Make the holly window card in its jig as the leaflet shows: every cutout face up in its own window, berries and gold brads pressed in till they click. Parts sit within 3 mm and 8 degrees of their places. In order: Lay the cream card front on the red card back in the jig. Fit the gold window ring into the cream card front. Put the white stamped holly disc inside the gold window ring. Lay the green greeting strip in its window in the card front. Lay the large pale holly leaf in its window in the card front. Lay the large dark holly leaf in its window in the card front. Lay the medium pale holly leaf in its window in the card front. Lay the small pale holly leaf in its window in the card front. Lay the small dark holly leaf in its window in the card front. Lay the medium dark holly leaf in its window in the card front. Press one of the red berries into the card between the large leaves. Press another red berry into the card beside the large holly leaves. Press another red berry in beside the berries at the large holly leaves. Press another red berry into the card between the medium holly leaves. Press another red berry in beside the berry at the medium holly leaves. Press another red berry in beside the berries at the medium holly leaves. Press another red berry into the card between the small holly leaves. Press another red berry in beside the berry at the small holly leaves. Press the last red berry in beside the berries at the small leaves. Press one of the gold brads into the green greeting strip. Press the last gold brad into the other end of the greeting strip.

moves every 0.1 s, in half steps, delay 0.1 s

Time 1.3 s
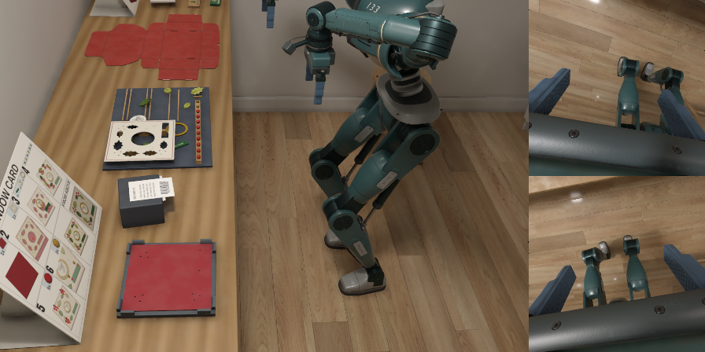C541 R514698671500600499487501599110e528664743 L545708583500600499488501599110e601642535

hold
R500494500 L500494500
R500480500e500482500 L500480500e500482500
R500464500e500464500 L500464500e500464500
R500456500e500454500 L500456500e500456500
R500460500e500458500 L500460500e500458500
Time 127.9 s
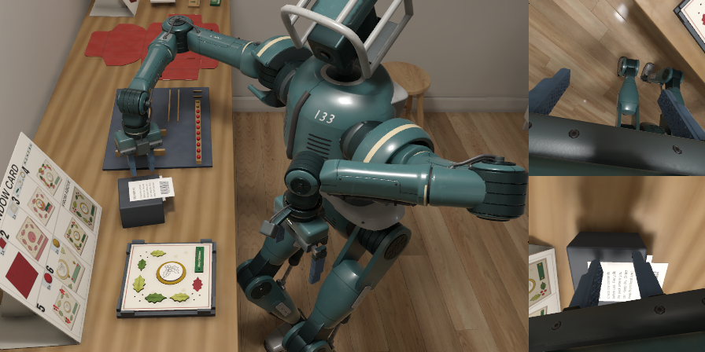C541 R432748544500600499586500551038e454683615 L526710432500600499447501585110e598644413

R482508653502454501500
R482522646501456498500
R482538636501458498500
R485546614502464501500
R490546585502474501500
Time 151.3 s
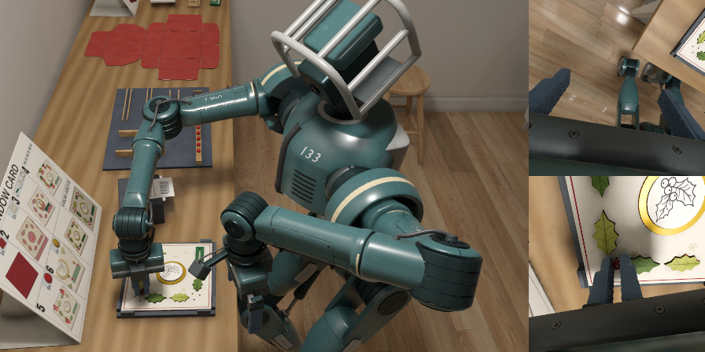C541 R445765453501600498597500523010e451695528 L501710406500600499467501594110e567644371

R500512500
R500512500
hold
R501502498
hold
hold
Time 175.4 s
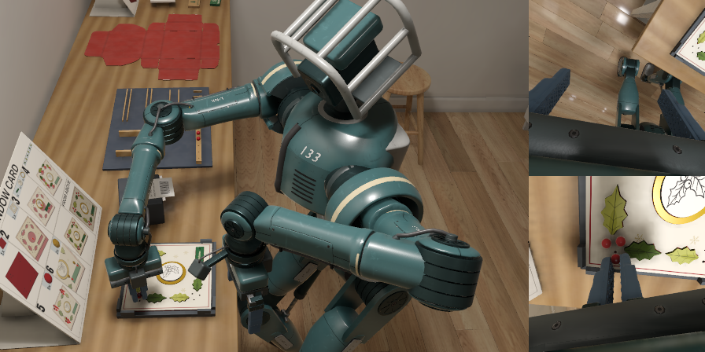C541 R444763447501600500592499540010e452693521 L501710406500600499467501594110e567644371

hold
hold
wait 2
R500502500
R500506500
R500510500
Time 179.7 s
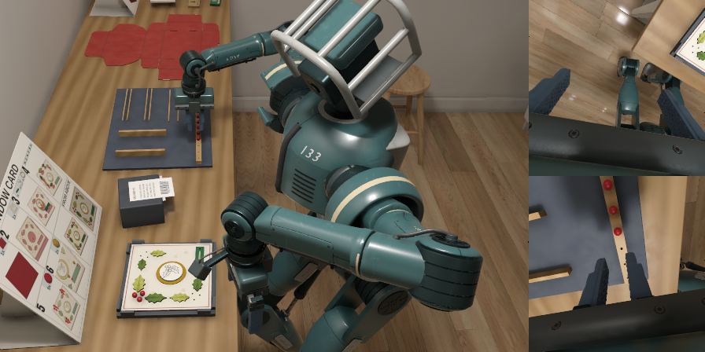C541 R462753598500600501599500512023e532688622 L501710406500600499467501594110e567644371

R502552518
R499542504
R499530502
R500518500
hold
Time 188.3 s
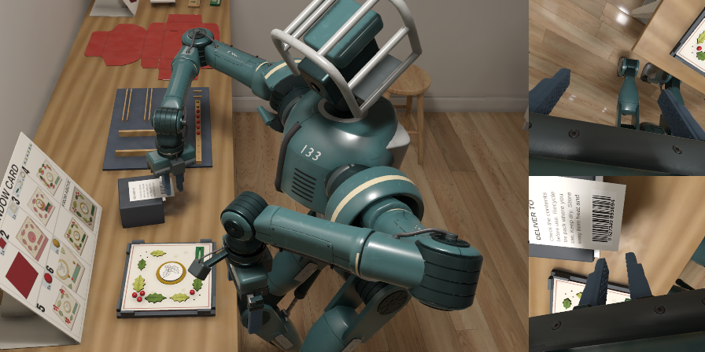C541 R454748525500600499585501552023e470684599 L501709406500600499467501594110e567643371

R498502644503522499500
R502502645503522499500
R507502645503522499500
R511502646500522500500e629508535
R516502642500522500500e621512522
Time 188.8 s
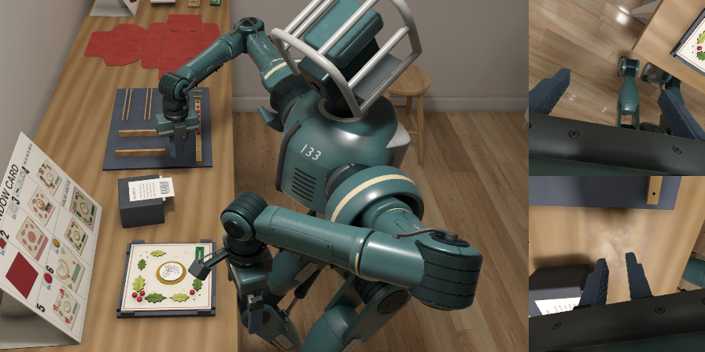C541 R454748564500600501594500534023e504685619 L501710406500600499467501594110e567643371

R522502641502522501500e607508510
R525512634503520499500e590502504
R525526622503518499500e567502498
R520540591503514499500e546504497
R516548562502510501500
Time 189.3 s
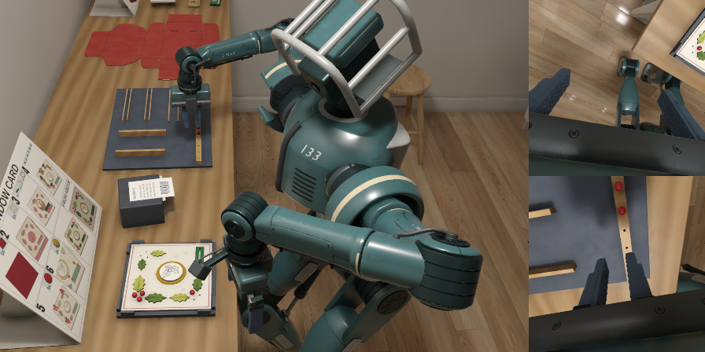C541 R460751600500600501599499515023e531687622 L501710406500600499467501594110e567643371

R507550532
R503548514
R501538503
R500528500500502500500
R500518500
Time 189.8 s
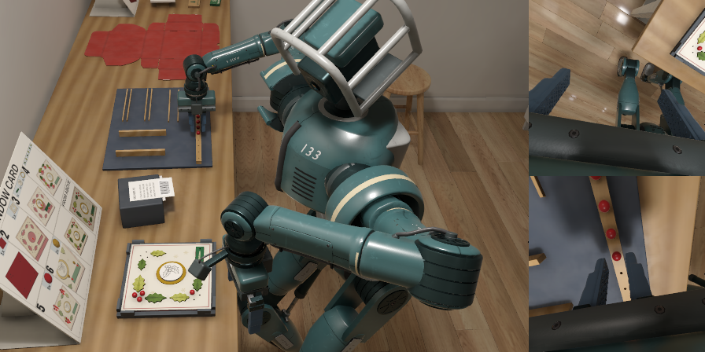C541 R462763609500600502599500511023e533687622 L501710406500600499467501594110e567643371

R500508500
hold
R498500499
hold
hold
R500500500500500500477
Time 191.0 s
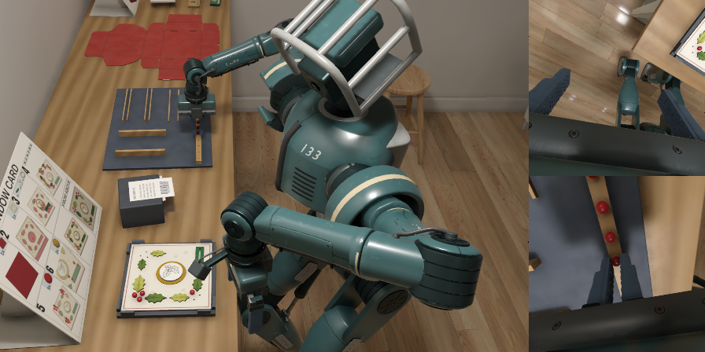C541 R462765609500600501599500510010e532687622 L501710406500600499467501594110e567643371

R498460492500498500500e510502500
R496436481500496500500e510502500
R490430454500494500500e493504500
R482438427499490497500e464502502
R477462396499484497500e442500504
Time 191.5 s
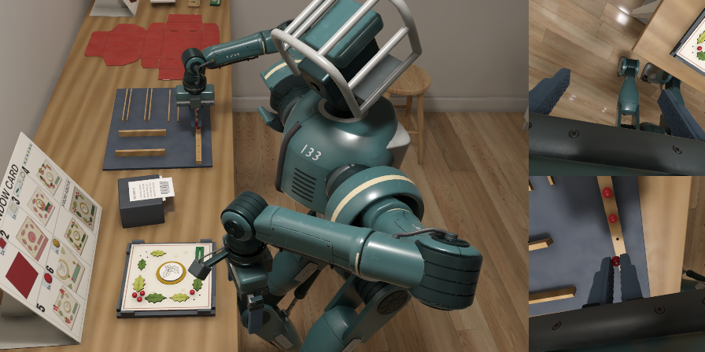C541 R461753604500600501599500513010e533687622 L501709406500600499467501594110e567643371

R475484374498480499500
R477494358500478500500
R480498355500478500500
R486500354498478499500
R490500355498478499500
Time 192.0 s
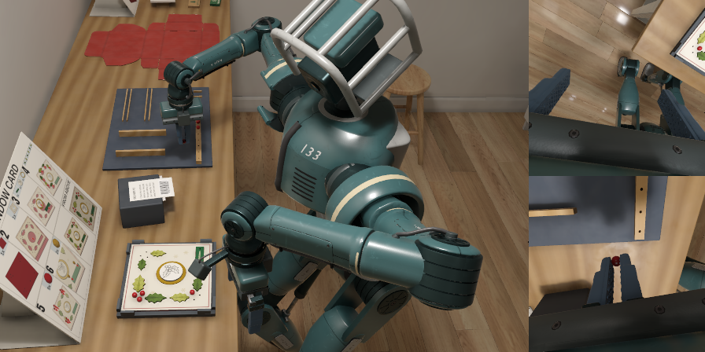C541 R455748571500600502595499530010e510686621 L501710406500600499467501594110e567643371

R498500355500478500500
R502500356499478502500e368494427
R507500356497478501500e376492412
R510498359497478501500e387492393
R518500357498478499500e395496381
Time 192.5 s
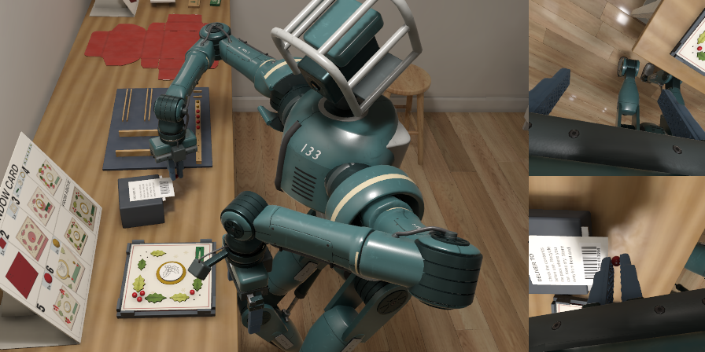C541 R455748532501600501587499549010e475684603 L501710406500600499467501594110e567643371

R524500359498480499500e410496370
R529500360497478501500e426498364
R533500357499478502500e439500352
R539500359499478502500e457504351
R545500361497478501500e474504354
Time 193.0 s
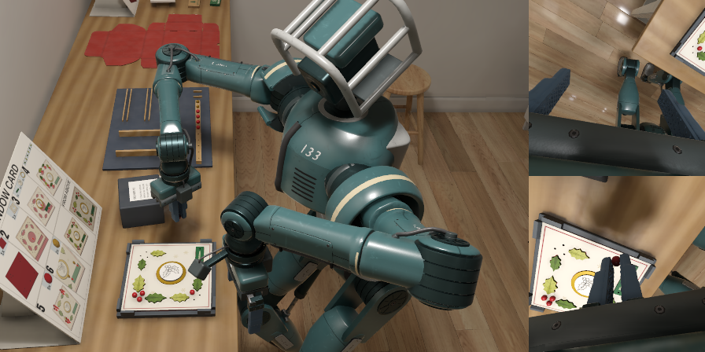C541 R463748490501600501574499567010e450683559 L501709406500600499467501594110e567643371

R547508365497478501500
R547516375497480501500
R541532397497484501500
R532546425497488501500
R518550456
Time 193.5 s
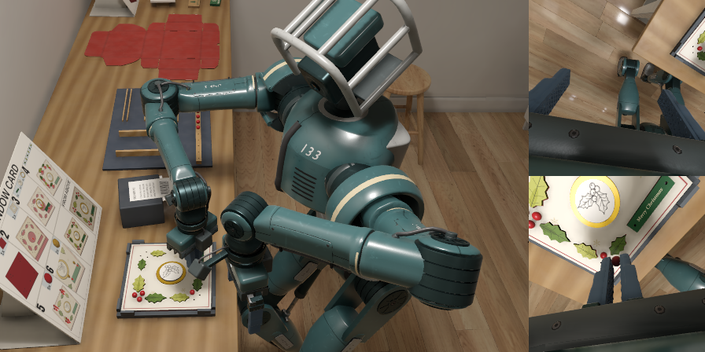C541 R475752460501600500562499578010e450687530 L501710406500600499467501594110e567643371

R508548478500496500500
R500540493
R498530499
R499520502
R499510502
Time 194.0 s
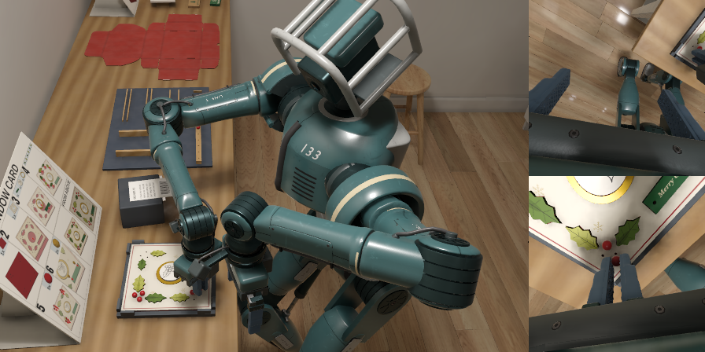C541 R478763453501600500559500580010e452693523 L501710406500600499467501594110e567643371

hold
hold
hold
R500502500
R499504497
R499506497
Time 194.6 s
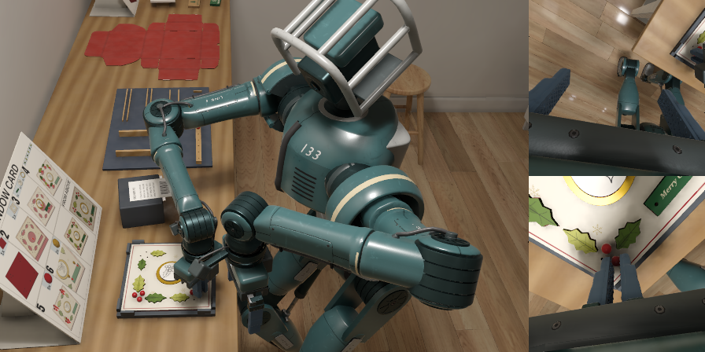C541 R478765453501600500559500580010e452694523 L501710406500600499467501594110e567643371

R500508500
R500512500
R500512500
hold
R500504500
R500502500
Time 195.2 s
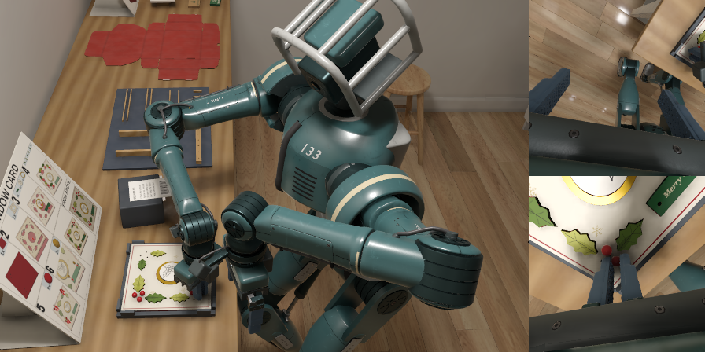C541 R478766453501600500559500580010e452695523 L501710406500600499467501594110e567643371

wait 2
R500502500498502499514
R500502500498502499513
R500502500500500500500
hold
R500494500
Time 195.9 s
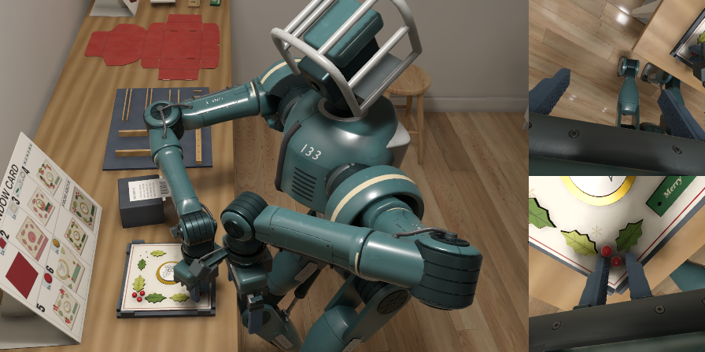C541 R478766453501600499560500580023e452695523 L501710406500600499467501594110e567643371

R499486502
R495466511500502500500
R490438525500504500500
R479426549500508500500
R466432578500512500500
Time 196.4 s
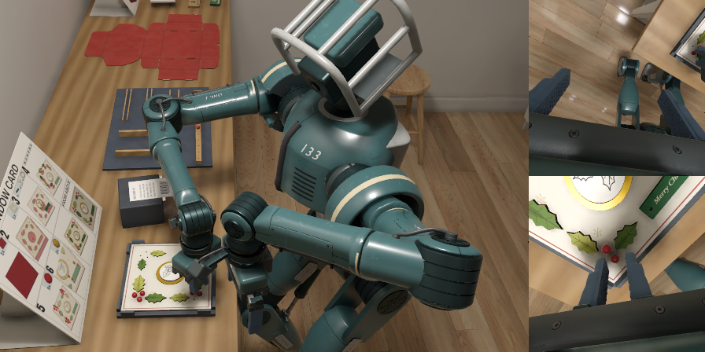C541 R477759456501600499561500579023e451691526 L501710406500600499467501594110e567643371

R455452608501516498500
R451474631501518498500
R451492641501520498500e515486654
R455500646503522499500e530490657
R461502648503522499500e549494655
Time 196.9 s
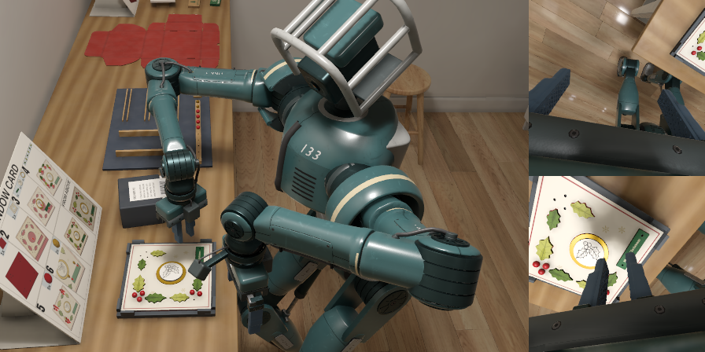C541 R465748485501600499572500570023e450684559 L501710406500600499467501594110e567643371

R467502647503522499500
R470502649503522499500
R476502648501522498500
R481502647500522500500
R486502651502522501500
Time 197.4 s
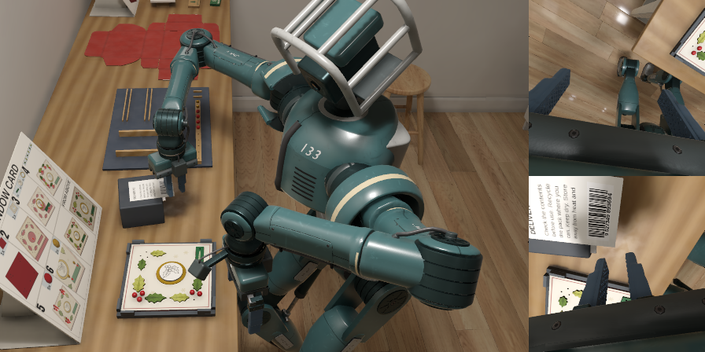C541 R456748524501600500584500554023e469684598 L501710406500600499467501594110e567643371

R493502648503522499500
R496502650503522499500
R502502652503522499500e635508551
R508502651502520501500e627512534
R512502649500520500500e618510523
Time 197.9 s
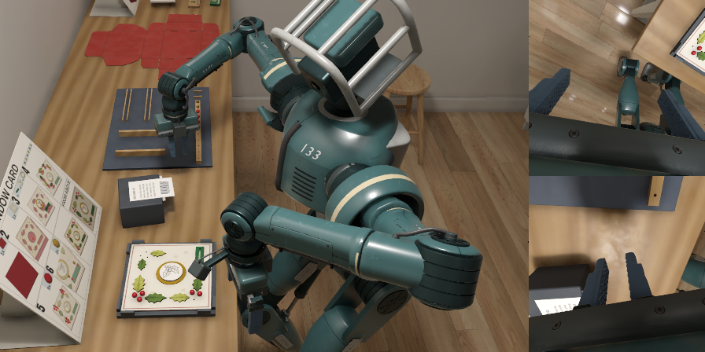C541 R454748564500600501594499535023e504685619 L501710406500600499467501594110e567643371

R517502652500522500500e609508512
R522508648503522499500e590506504
R525516636503520499500e572506498
R522530612503516499500e548504497
R517544585502512501500
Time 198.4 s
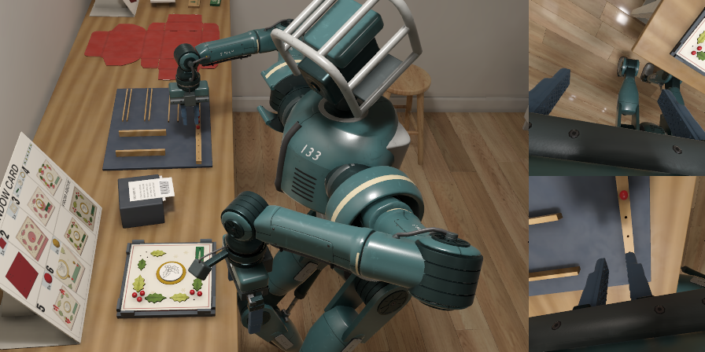C541 R459749603501600501599499517023e531688622 L501709406500600499467501594110e567643371

R511552551
R505552525503504499500
R500544507
R500534500
R500522500
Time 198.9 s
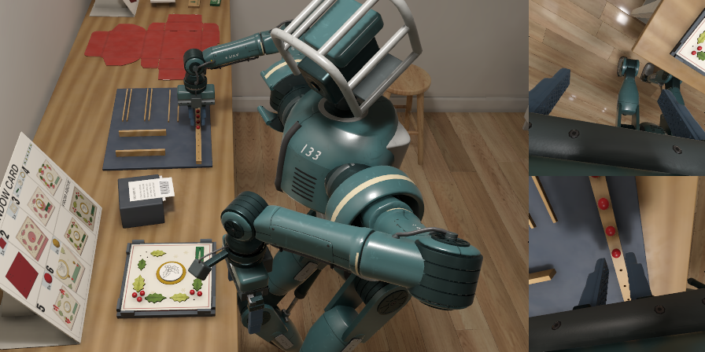C541 R461762616501600502599499510023e533687622 L501710406500600499467501594110e567643371

R500512500
hold
R500502500
hold
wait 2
R500500500499500502477
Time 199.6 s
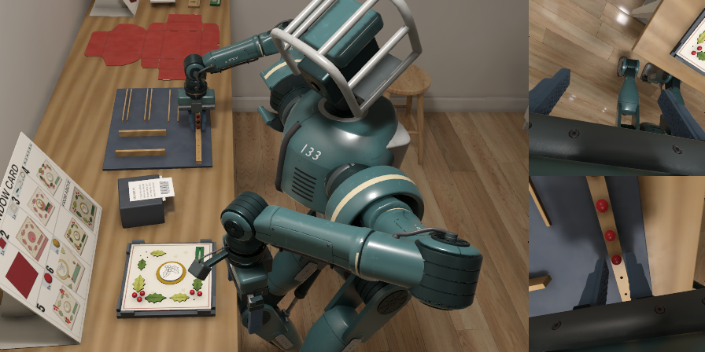C541 R461765616501600502599499510023e532687622 L501710406500600499467501594110e567643371

hold
hold
hold
hold
hold
R500494500
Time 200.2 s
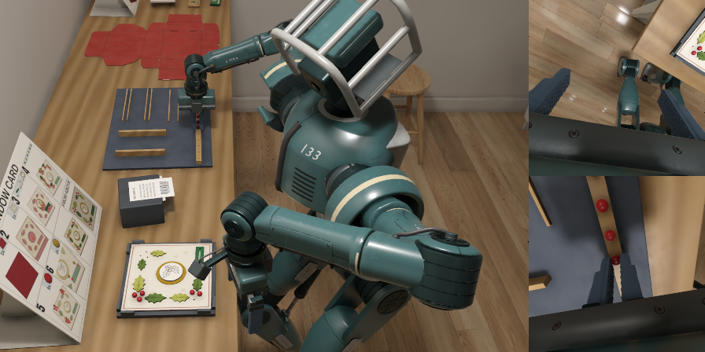C541 R461765616500600502599500511010e533687622 L501710406500600499467501594110e567643371

R500486500e506506499
R498466492e506506499
R495440482e506502499
R491428457e497498501
R484436428499502497500e476496503
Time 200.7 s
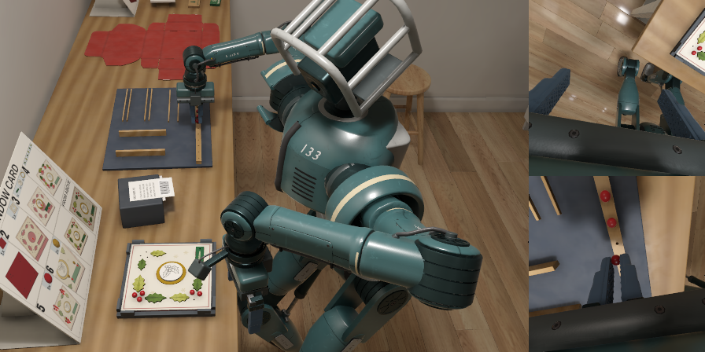C541 R461756614500600502599500510010e534688622 L501709406500600499467501594110e567643371

R479458396499504497500e452496503
R476480369501506498500e428498502
R476494355500506500500
R479500350498506499500
R485500349498506499500
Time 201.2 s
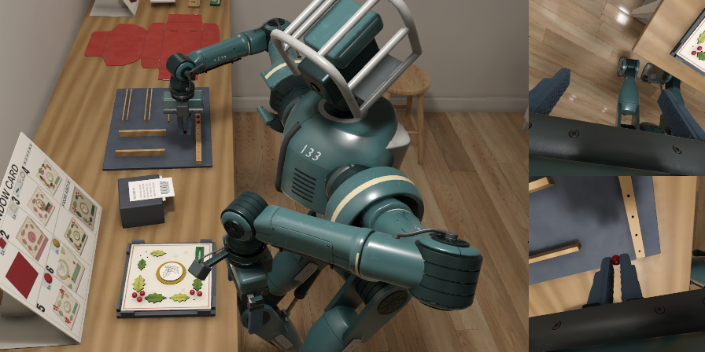C541 R455748582501600502600499506010e520687622 L501710406500600499467501594110e567643371

R491500348500506500500
R496500347499506502500
R499498349497506501500e366490434
R502498349498506499500e366486415 Le500494500
R507500349500506500500e370486393
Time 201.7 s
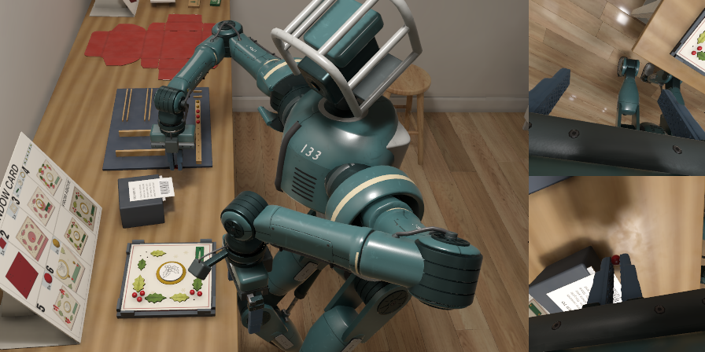C541 R454748541501600501600499501010e486685611 L501709406500600499467501594110e567643371

R513500351500506500500e383494381
R517498352499506502500e400496370
R522500352499506502500e416498365
R524500352497506501500e434500353
R530500351497506501500
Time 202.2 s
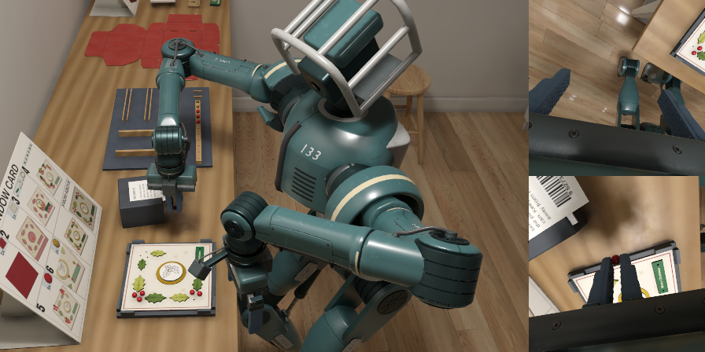C541 R459748500501600502600499496010e456683578 L501710406500600499467501594110e567643371

R534500351497506501500
R539502352499506502500
R541510359499506502500
R540522375497506501500
R532538401
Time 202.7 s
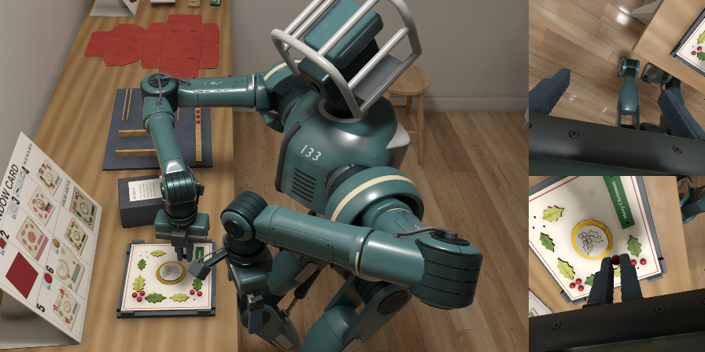C541 R470750462501600501600499491010e449685537 L501710406500600499467501594110e567643371

R521550434497502501500
R511552464
R500546486
R498536496
R497526501
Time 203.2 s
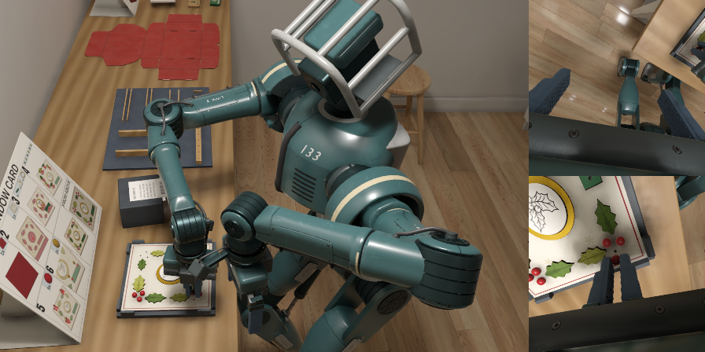C541 R474761449501600500599499489010e453692521 L501710406500600499467501594110e567643371

R499514502
hold
hold
R500500500
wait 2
R500502500500502500500
R500504500
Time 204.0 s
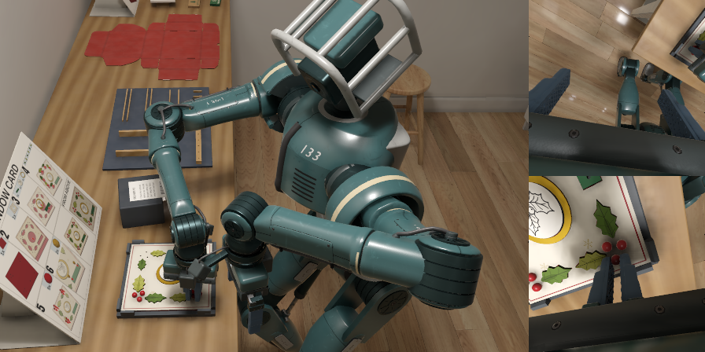C541 R474764449501600500599499489010e453694521 L501710406500600499467501594110e567643371

R500508500
R500510500
R500512500
R500512500
R500506500
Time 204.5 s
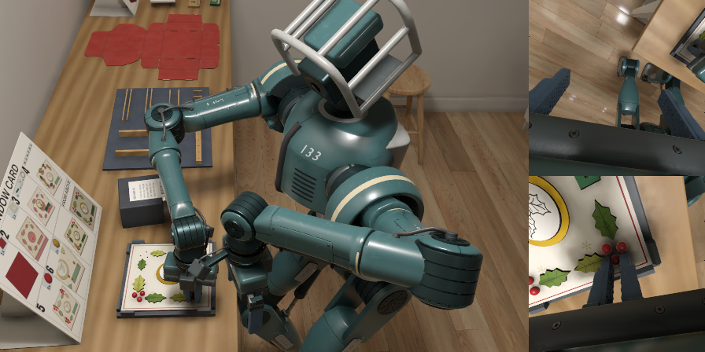C541 R474766449501600500599499488010e453695520 L501710406500600499467501594110e567643371

R500504500
R500502500
hold
hold
R500502500500500500514
R500502500500500500513
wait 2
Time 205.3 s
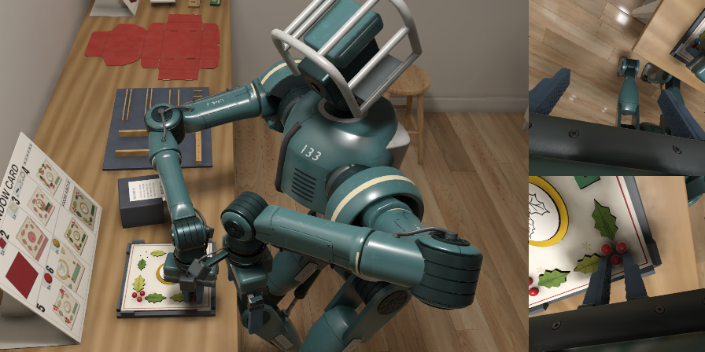C541 R474766449501600500599499489021e453695520 L501710406500600499467501594110e567643371

R499496502
R499488502e498484499
R497468508e494474508
R492440522
R482426548
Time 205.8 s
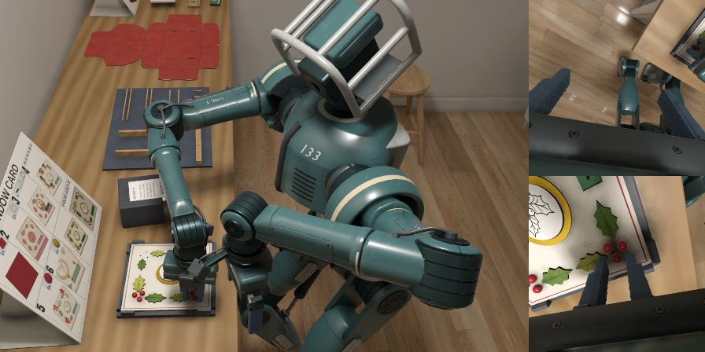C541 R474763450501600500599499488023e452692521 L501710406500600499467501594110e567643371

R471430577501496498500
R465450604
R460474628501496498500
R460492640500494500500
R461500645500494500500
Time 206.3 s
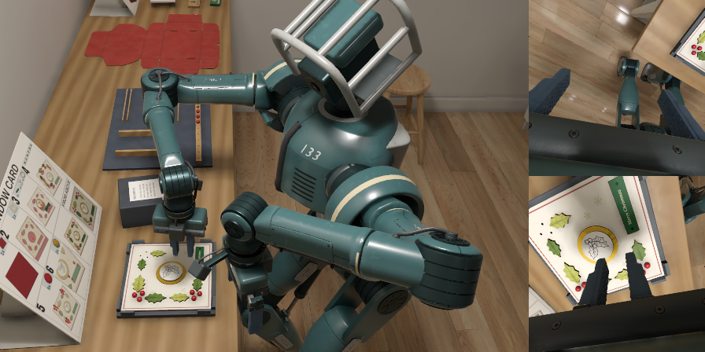C541 R466748472501600500600499491023e448684546 L501710406500600499467501594110e567643371

R466500649503494499500
R470502649503494499500
R475502646501494498500e573498645
R478502648501494498500e588496636
R481502647501494498500
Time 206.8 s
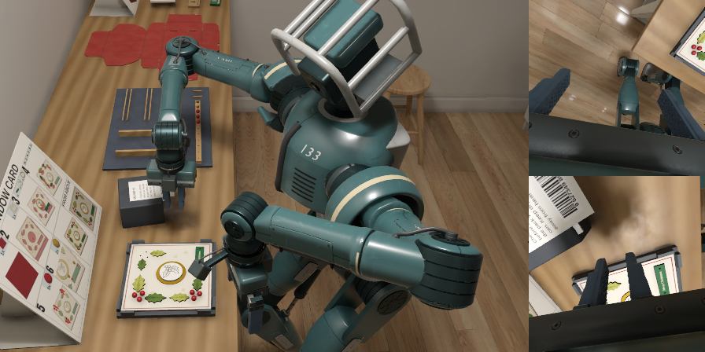C541 R456748515501600500600499497023e465683593 L501710406500600499467501594110e567643371

R486502648500494500500
R490504649500494500500
R494502646
R498502647503496499500
R502500649503494499500
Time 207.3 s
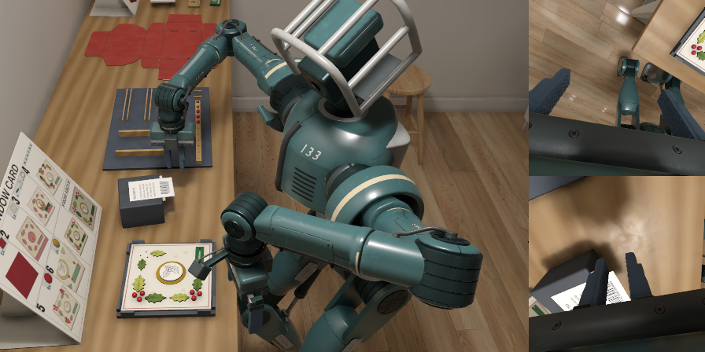C541 R453748555501600500600499501023e499685618 L501710406500600499467501594110e567643371

R506500647500494500500e619514528
R509502649500494500500
R513502647500494500500
R517502648502494501500e583502503
R519508642502494501500e566506499
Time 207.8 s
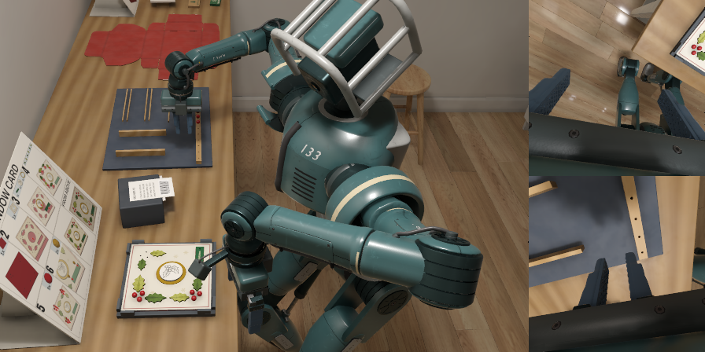C541 R455748591501600500600499506023e522687622 L501710406500600499467501594110e567643371

R522518634e548508497
R520530606503496499500
R514544578
R509552547
R502550521
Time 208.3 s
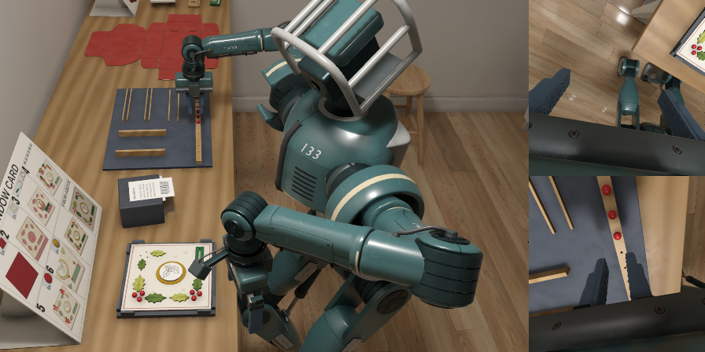C541 R460754622501600501599499510023e534688622 L501710406500600499467501594110e567642371

R499542504
R500532500
R502522501e500508500
R500512500
R498506499
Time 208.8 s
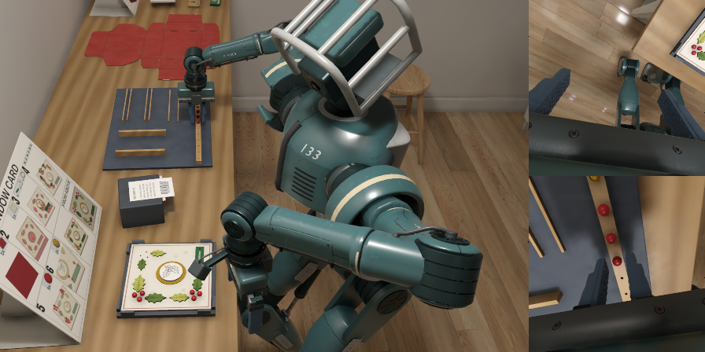C541 R461764625501600502599499510023e532688622 L501710406500600499467501594110e567643371

hold
R500500500
hold
hold
R500500500500500500477
hold
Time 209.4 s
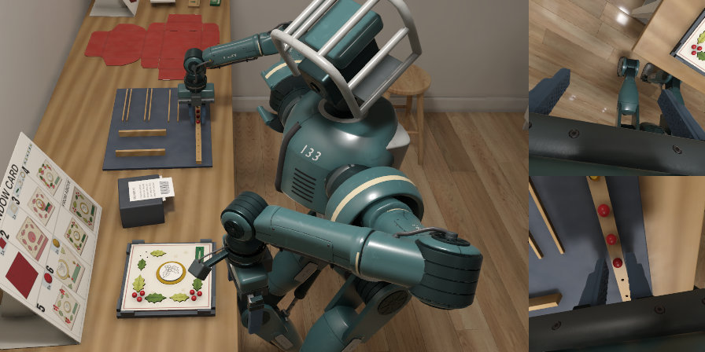C541 R460765625501600502599499510017e532689622 L501710406500600499467501594110e567643371

hold
hold
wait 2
R500496500
R500488500
R499468494
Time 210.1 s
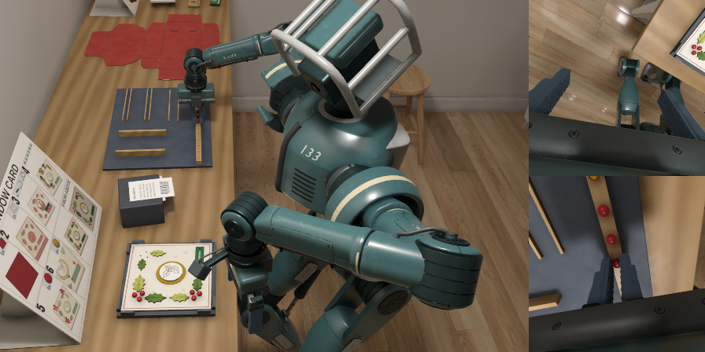C541 R460765625501600502599499510010e532689622 L501710406500600499467501594110e567643371

R499442484500498500500
R496430463498494499500
R493436437498490499500e500502500
R488456404500488500500e484502501
R483478379500484500500e466498503
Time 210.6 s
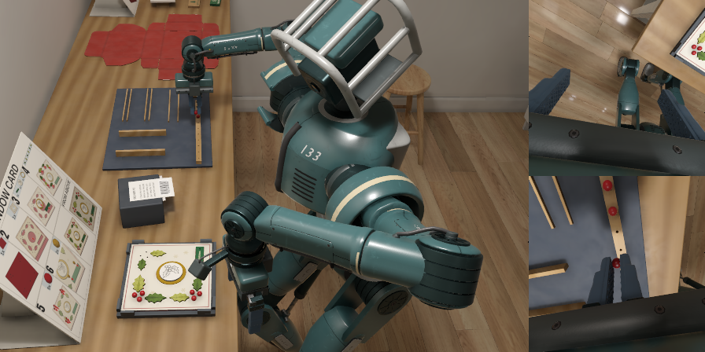C541 R460751617501600501599499514010e534688622 L501710406500600499467501594110e567643371

R483492362498482499500e444496503
R482498357498482499500e425500499
R482500354498480499500
R480500355498480499500
R482500357498482499500
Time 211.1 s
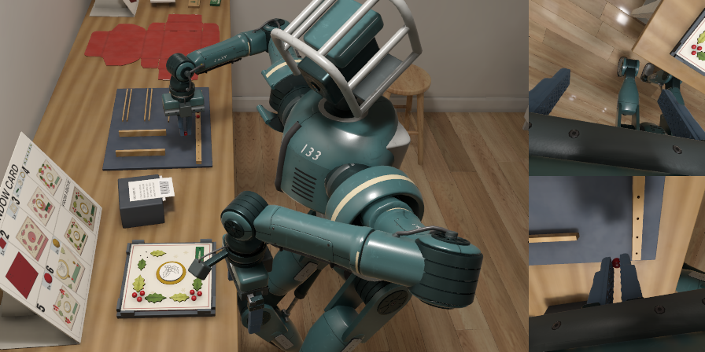C541 R455748577501600501595499532010e511686621 L501710406500600499467501594110e567643371

R482498354500482500500
R482500354499480502500
R479500354497480501500
R480500353497480501500e370488406 Le500500500
R480500353500482500500e377484389
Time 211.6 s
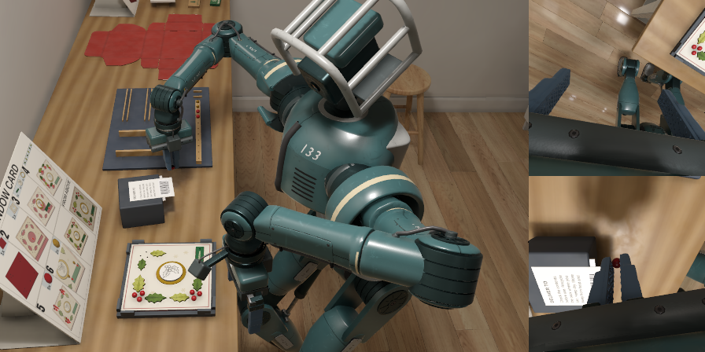C541 R450748542501600501588499547010e482685609 L501710406500600499467501594110e567643371

R480498353499482502500
R480498353497480501500
R480506360497480501500
R479516364499482502500
R483530387499486502500
